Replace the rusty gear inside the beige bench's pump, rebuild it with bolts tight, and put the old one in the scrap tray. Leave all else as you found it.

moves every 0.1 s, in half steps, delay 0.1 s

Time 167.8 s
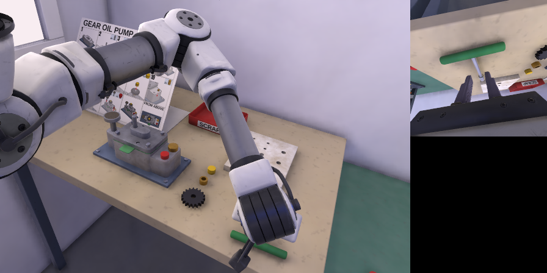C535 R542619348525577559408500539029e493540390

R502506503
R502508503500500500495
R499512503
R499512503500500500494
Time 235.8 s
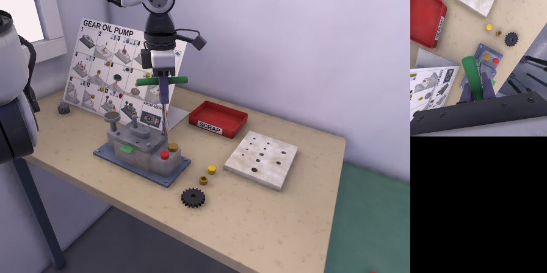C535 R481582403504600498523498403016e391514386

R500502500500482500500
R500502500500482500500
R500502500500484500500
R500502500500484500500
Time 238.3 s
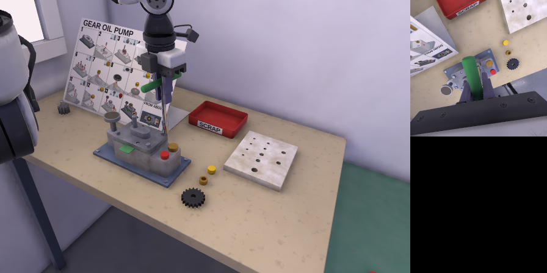C535 R481582403504600502578498437016e392506382

R500486500
R501488502498500501500e498510504
R501492502
hold
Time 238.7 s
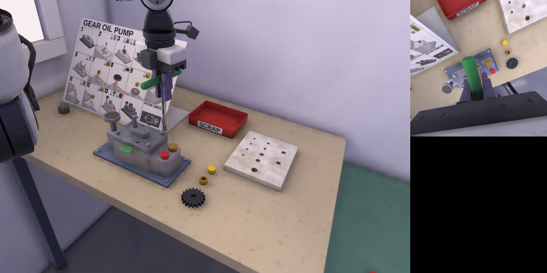C535 R481580403504600501578498437016e391507383

hold
R500498500500506500500e496510505
R500498500500536500500e488560522
R500500500500570500500e486582527
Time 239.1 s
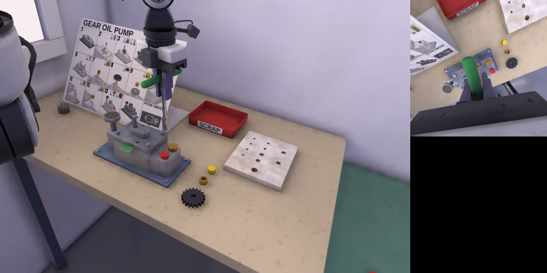C535 R481579403504600501577498436016e391509383

R500502500500588500500
R500500500500592500500
R502498499500592500500
R501500497500592500500e500516507
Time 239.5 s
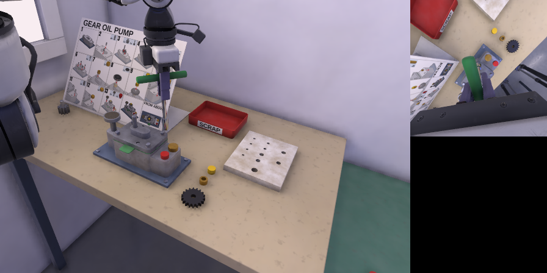C535 R481579404504600499532497405016e390521388

R499500498500592500500
R499498498500592500500
R499498498500592500500
R499498498500592500500
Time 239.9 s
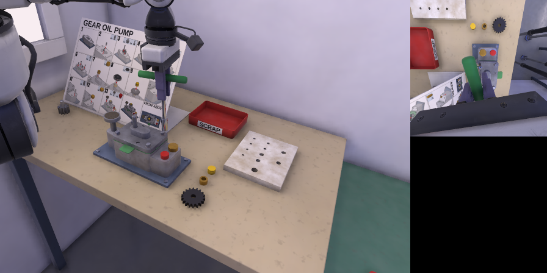C535 R481579403503600496468497405016e391526389

R499500498500594500500
R500498500500594500500
R498500501500592500500
R498500501500592500500
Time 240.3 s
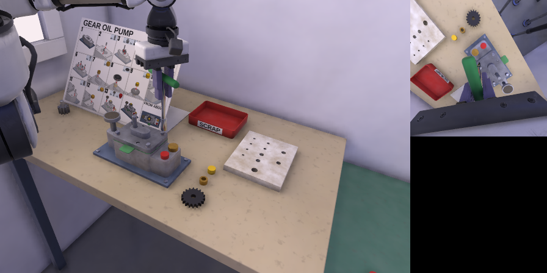C535 R481579403500600496417498445016e392531391

R498500501500592500500e508504505
R499498503500586500500e504478500
R498498501500556500500
R500498500500524500500
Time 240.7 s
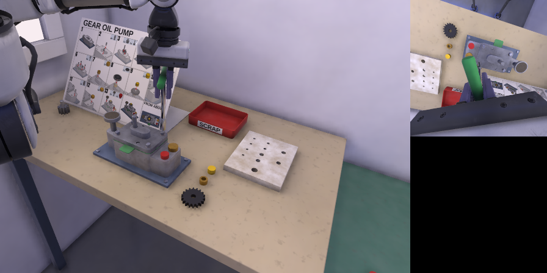C535 R481579403498600496400498505016e393532392

R500500500
hold
hold
hold
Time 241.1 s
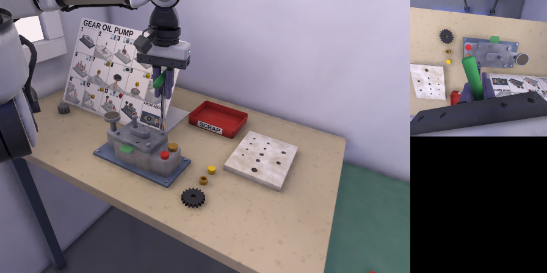C535 R481579403497600497401498516016e393531392

hold
hold
hold
R499500498
hold
hold
R500498500
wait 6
R502500499
hold
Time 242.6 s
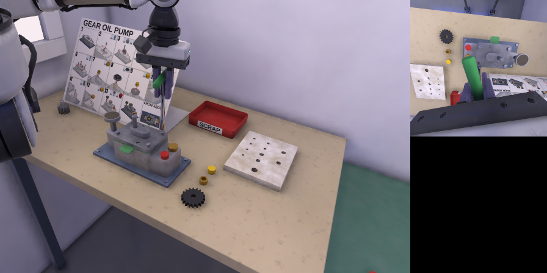C535 R481579403497600497401498516016e393531392

hold
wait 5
R500502500
R500504500
R500504500
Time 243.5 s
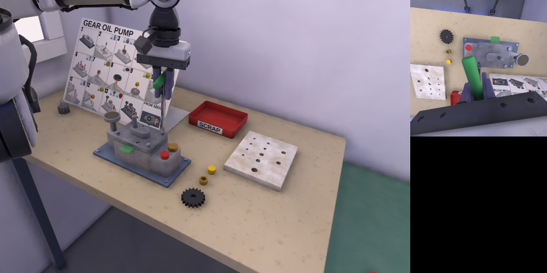C535 R481580403497600497401498516016e393531392

R500504500
R500504500
R500504500
R500504500
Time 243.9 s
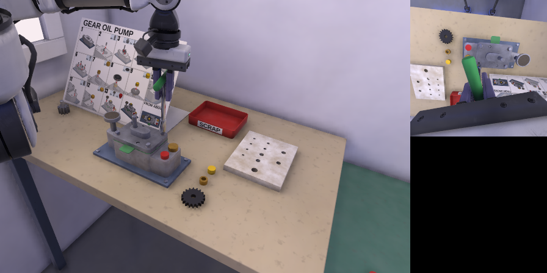C535 R481581403497600497401498516016e393531392

R500504500
R500504500
R500504500
R500504500
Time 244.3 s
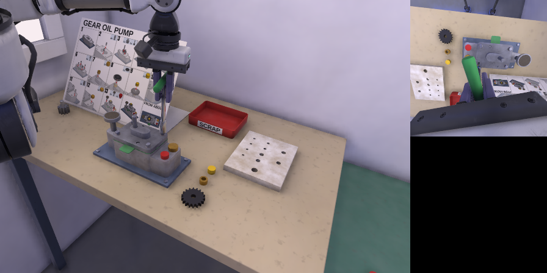C535 R481582403497600497401498516016e393532392

R500504500
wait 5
R500496500
R501492502
R501488502
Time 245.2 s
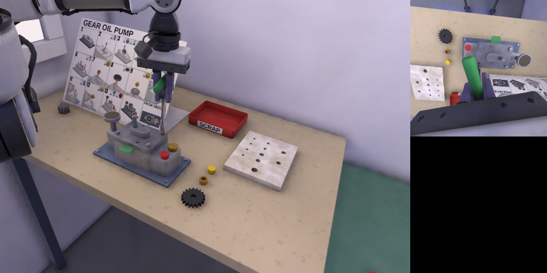C535 R481581403497600497401498516016e393532392

R500488500
R500490500
hold
R500496500
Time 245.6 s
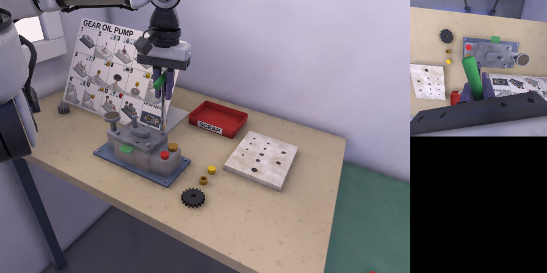C535 R481580403497600497401498515016e393531392

R500498500
hold
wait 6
R499500498
hold
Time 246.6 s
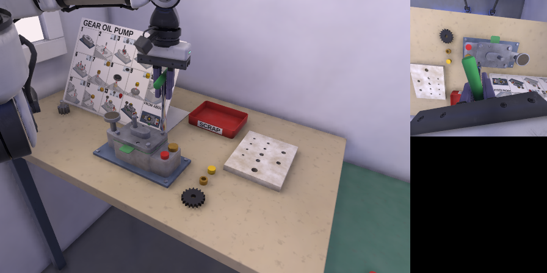C535 R481579403497600497401498516016e393531392

R497500499
hold
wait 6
R501498497
hold
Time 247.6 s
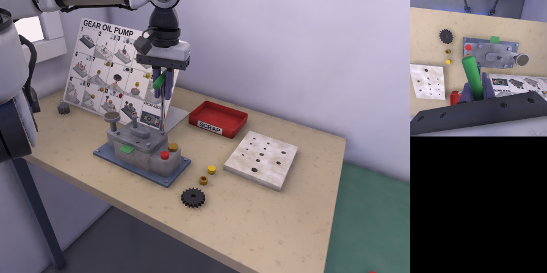C535 R481580403497600497401498516016e393531392

hold
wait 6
R500500500
R500502500
R500504500
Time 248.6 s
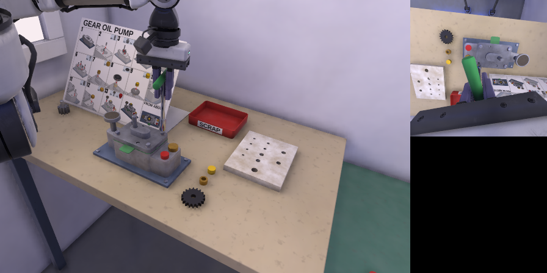C535 R481580403497600497401498516016e393531392

R500504500
R500504500
R500504500
R500504500
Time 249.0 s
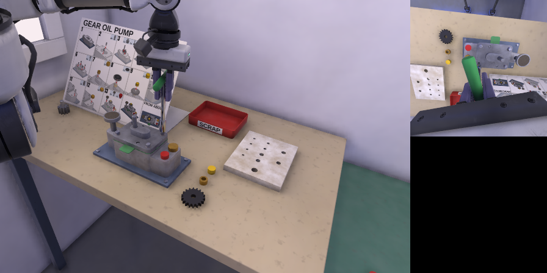C535 R481581403497600497401498516016e393531392

R499504498
R499504498
R500504500
R500504500
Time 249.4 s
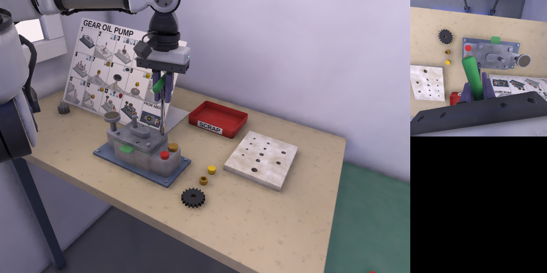C535 R480582403497600497401498516016e393532392

R500504500
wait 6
R500498500
R500492500
R500488500
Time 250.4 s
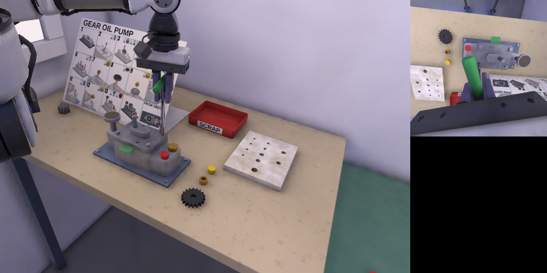C535 R480582403497600497401498516016e393532392

R499488498
R499490498
hold
hold
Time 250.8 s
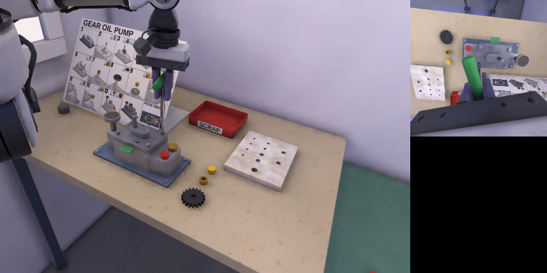C535 R480580403497600497401498516016e393531392

hold
R500498500500484500500
R500498500500456500500
R500498500500436500500
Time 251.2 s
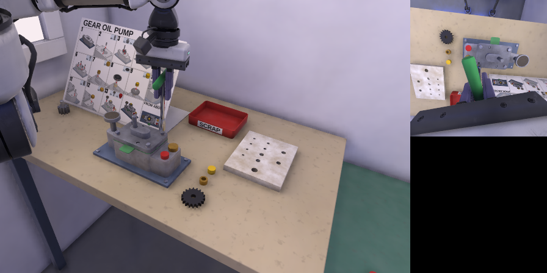C535 R480580403497600496401498512016e393531392

R503500501500428500500
R502500499500442500500
R502500499500470500500
R500498500500492500500
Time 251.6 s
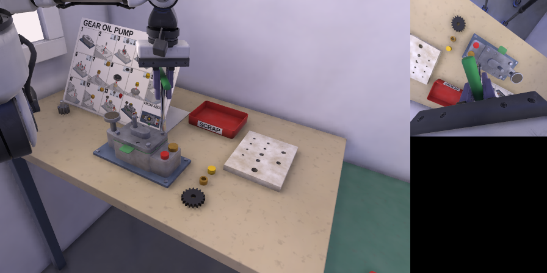C535 R481580403499600496405498468016e392528391

hold
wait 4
R498500501
hold
R498498501
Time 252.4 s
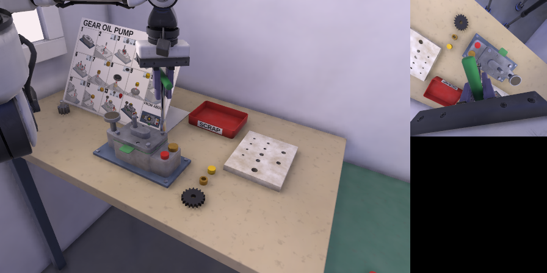C535 R481579403499600496407498464016e392527391

hold
hold
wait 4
R501500502
R503500501
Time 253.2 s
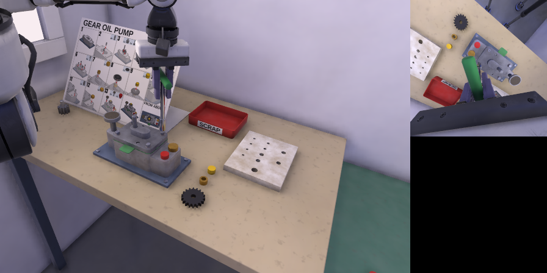C535 R480579403499600495407497464016e392527391

R503500501
R503500501
hold
hold
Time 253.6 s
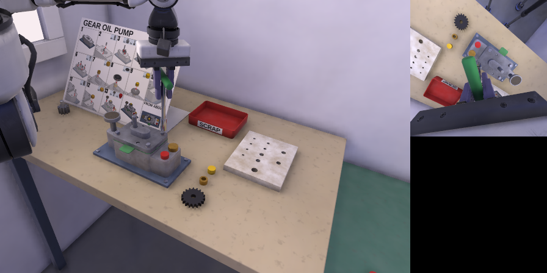C535 R481580403499600495407497464016e392527391

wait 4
R500500500
R500502500
R500504500
R500504500
R500504500
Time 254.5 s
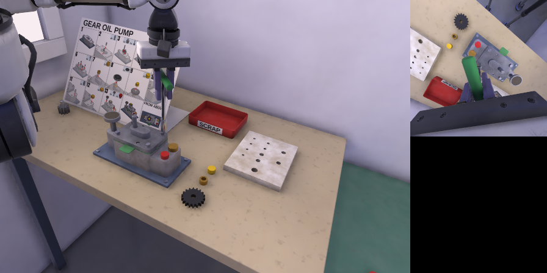C535 R481580403499600496407497464016e392528391

R500504500
R500504500
R500504500
R499504498
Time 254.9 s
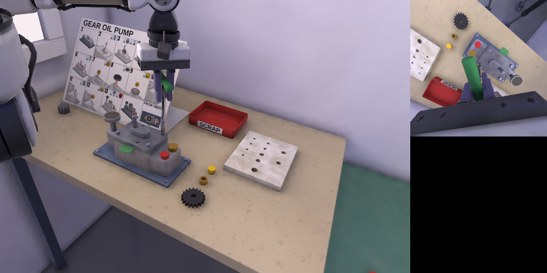C535 R481581403499600496407497464016e392528391

R499504498
R500504500
hold
hold
hold
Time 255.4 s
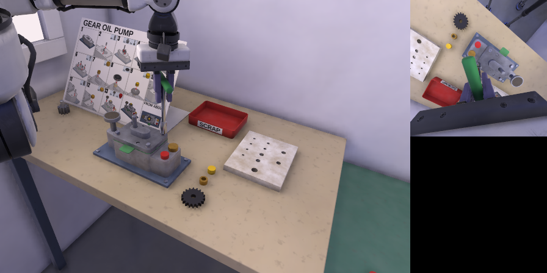C535 R481582403499600496407498464016e392528391

R500504500
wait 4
R500502500
hold
R500500500
R500498500
R497498499
hold
hold
hold
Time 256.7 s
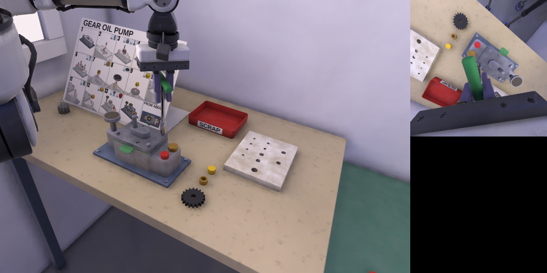C535 R481582403499600496407497464016e392528391

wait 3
R500502500
R498504501
R498504501
R498506501500504500500
R498504501500510500500
R498504501500516500500
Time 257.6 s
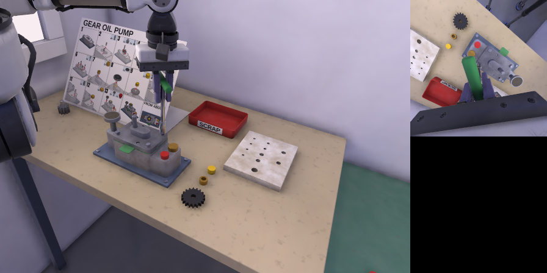C535 R480582403499600496406498465016e392529391

R502504499501520502500
R502504499501520502500
R500504500500520500500
R498504501499520498500
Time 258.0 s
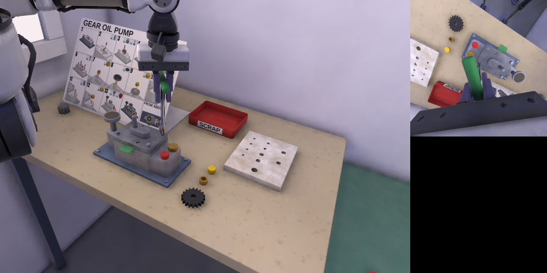C535 R480582403498600496403497477016e392529391

R500504500500520500500
R501504502498520501500
R501504502498522501500
R500504500500522500500
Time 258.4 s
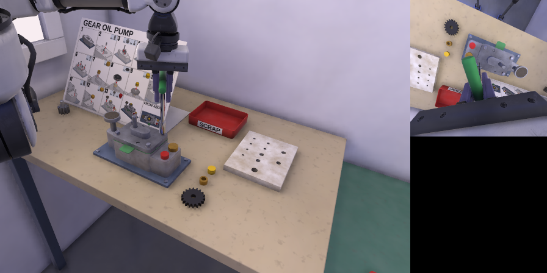C535 R480582403498600496400497490016e392530392

R499504498502520499500
R500502500500516500500
hold
hold
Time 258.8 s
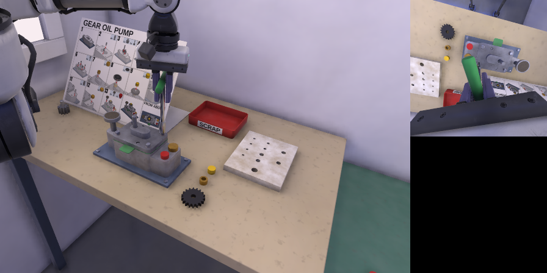C535 R480582403497600497400497504016e393531392

R500500500
R500498500
hold
hold
R503498501
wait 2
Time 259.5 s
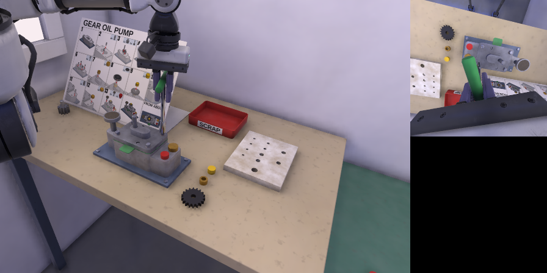C535 R481582403497600496400497505016e393531392

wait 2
R500500500
R498502501
R498504501
R498504501
R498504501500496500500
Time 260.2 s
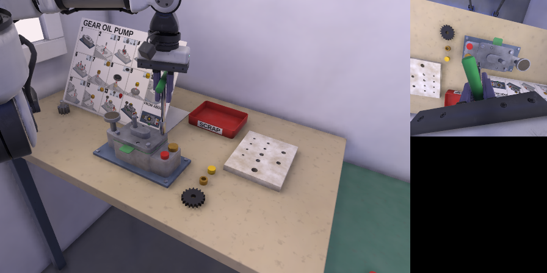C535 R481582403497600496400497505016e393531392

R499504498500488500500
R499504498500482500500
R501504497501480502500
R500504500498480501500
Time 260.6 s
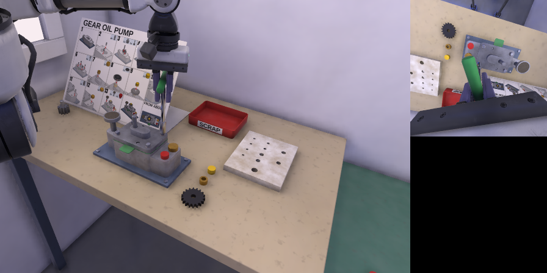C535 R481582403498600496400498498016e392531392

R500504500498480501500
R500504500498480501500
R499504498500480500500
R500504500500480500500
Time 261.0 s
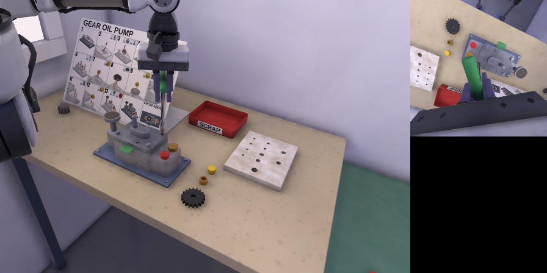C535 R481582403498600496401498484016e392530392

R501504502498480501500
R501504502498480501500
R499504498500480500500
R499504498500484500500
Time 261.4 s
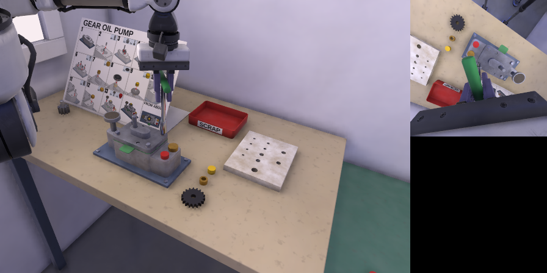C535 R481582404499600495404497471016e392529391

R500502500
hold
R500500500
hold
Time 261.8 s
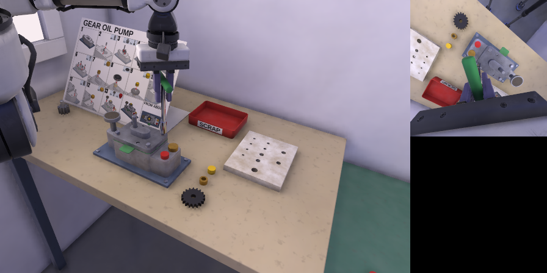C535 R481582404499600495407498464016e392529391

hold
R502500499
hold
hold
R502498499
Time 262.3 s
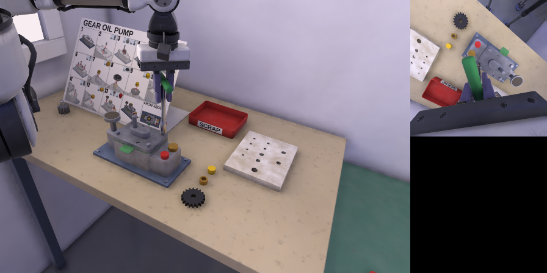C535 R481582403499600495407497464016e392528391

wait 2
R500500500
R500502500
R500504500
R500504500
R500506500500504500500
R500504500500512500500
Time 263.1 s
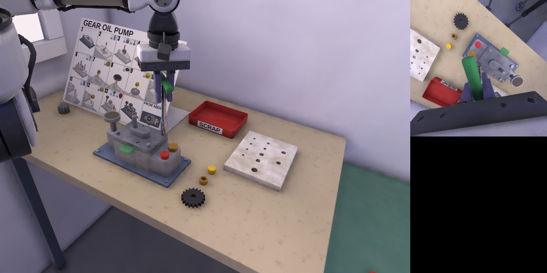C535 R481582403499600495407497464016e392528391

R498504501500518500500
R500504500500520500500
R500504500500520500500
R500504500500520500500
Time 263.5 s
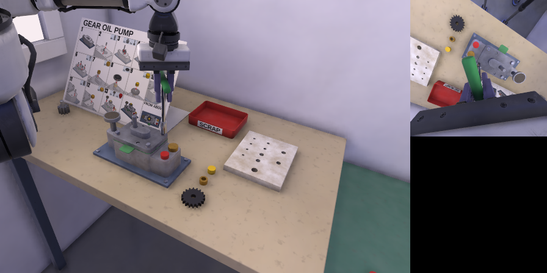C535 R481582403499600495403497476016e392529391

R500504500500520500500
R500504500500520500500
R500504500500520500500
R500504500500520500500
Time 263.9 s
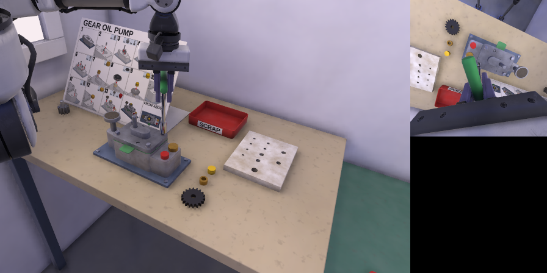C535 R481582403498600496401497489016e393530392

R500504500500520500500
R500502500500520500500
R500502500500516500500
hold
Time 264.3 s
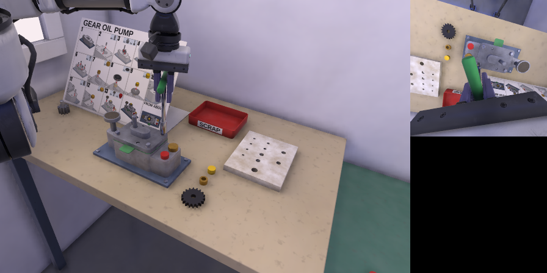C535 R481582403497600496400497503016e393530392

R500500500
hold
R500498500
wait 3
R502500499
hold
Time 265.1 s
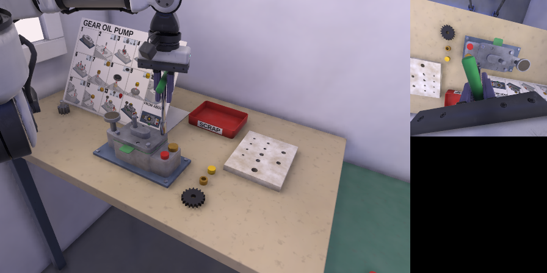C535 R481582403497600496400497505016e393531392

hold
R500498500
hold
R500502500
R500504500
R500504500
R500506500500496500500
R500504500500490500500
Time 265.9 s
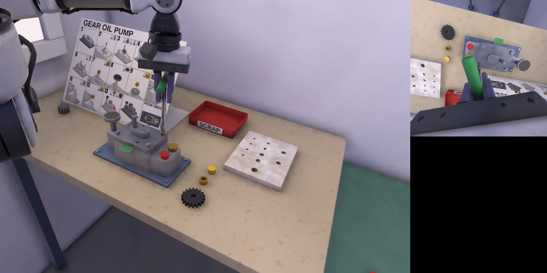C535 R481582403497600497400497505016e394531392

R500504500500484500500
R500504500500480500500
R499504498500480500500
R499504498500480500500
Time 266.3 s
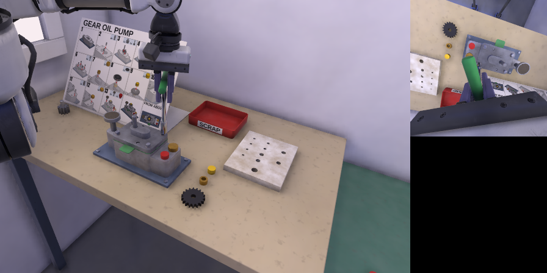C535 R481582403497600497400497495016e393530392

R500504500498480501500
R500504500498478501500
R500504500498480501500
R500504500500480500500
